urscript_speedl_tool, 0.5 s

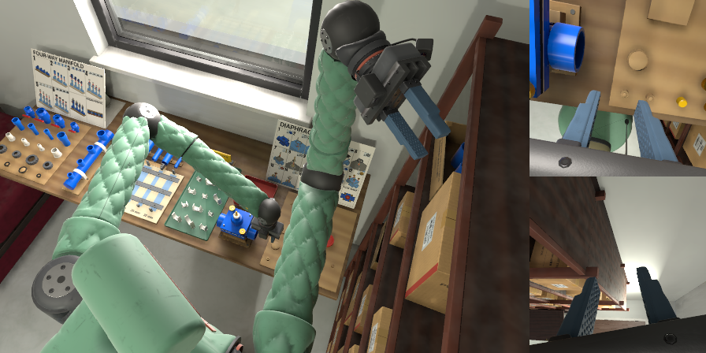R 217 392 314, 41 13 -90, 19 -98 -5, 40. L 19 1357 604, 0 100 0, 91 0 -41, 38. Base. Camera 1482, 1 84 55, 100 -1 0

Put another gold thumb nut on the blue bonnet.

speedl(in_tool([-0.001, 0.000, 0.001, 0.00, 0.00, 0.00]), a=5) # right
rq_move(161) # right
speedl(in_tool([0.007, 0.184, 0.075, 0.00, 0.01, -1.97]), a=5) # left
rq_move(168) # left
set_base([0.000, 0.000, 0.000])
